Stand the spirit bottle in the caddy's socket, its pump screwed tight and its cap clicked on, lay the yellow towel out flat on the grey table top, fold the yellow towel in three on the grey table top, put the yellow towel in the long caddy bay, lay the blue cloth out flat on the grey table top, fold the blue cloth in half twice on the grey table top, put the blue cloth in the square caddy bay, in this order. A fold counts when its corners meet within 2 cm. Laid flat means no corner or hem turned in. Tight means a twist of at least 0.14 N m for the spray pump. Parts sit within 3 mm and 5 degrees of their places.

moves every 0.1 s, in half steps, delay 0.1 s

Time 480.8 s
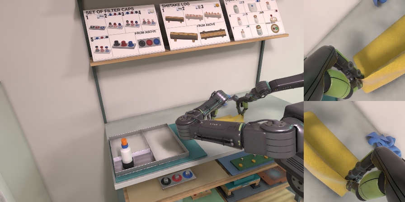C524 R627650520500600501451499587000t515536624i524547624m507548626r490543556l478542551e714587481 L577650506498600502521502402000t515463624i525453625m506454624r490457556l478458551e530608424

R494514520497498500500 L495516521497500500500
R494520520497500500500 L495520521
R495524521496500499500 L494524520496500499500
R494522520 L494522520
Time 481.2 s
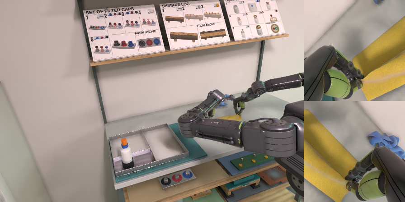C524 R626654526501600498451502587000t515536624i524547624m507548626r490543556l478542551e710588482 L575654511499600499521499402000t515463624i525453625m506454624r490457556l478458551e532608427

R495518518499500499500 L494520520
R495516518 L495518518500500500500
R496514515 L496514515
R497512511499500501500 L497512511499500499500
